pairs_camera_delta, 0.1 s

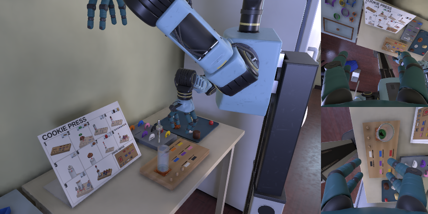R 94 84 1058, -3 91 41, -77 -28 57, 56, tips 19 -36 131, 19 36 131, -19 36 131, -19 -36 131. L -152 -248 721, -2 91 41, 32 -38 87, 112, tips 19 66 131, 19 -66 131, -19 -66 131, -19 66 131. Base. Camera 745, 2 -91 -41

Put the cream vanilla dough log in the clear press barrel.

R: position x=+1 y=-1 z=+1 grip=+1 thumb thumb_x=+0 thumb_y=+0 thumb_z=+0 middle middle_x=+0 middle_y=+0 middle_z=+0 ring ring_x=+0 ring_y=+0 ring_z=+0 | L: position x=+1 y=-1 z=+2 rotation rx=+0.0 ry=+0.0 rz=-0.1 | base forward=-34 left=-32 turn_left=+0.1
